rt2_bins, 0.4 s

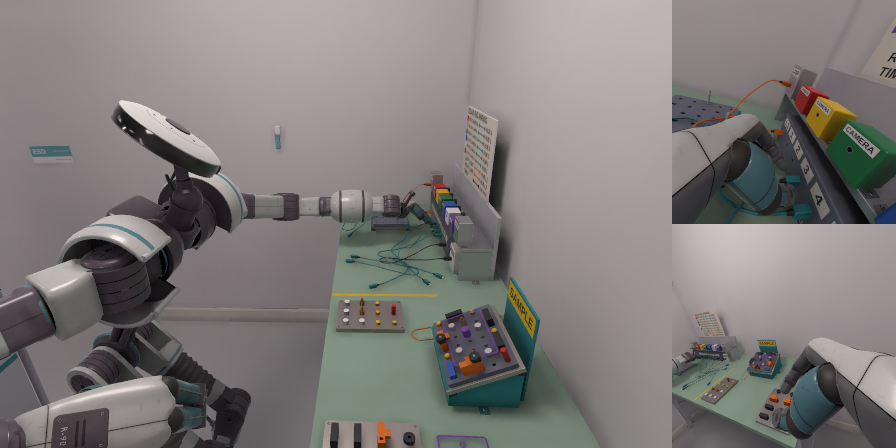R 398 -534 407, -6 70 -71, 97 21 13, 13, tips 22 34 153, 23 81 155, 8 54 93. L 806 880 61, 79 10 -61, 13 -99 0, 12, tips 21 -35 153, 23 -81 155, 9 -54 90. Base. Camera 653 -847 786, -15 91 -40, 99 14 -4

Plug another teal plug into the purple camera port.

0 128 128 128 128 128 128 227 128 128 128 128 128 128 128 128 128 96 101 160 118 132 109 228 128 128 128 128 128 128 128 128 129 128 128 128
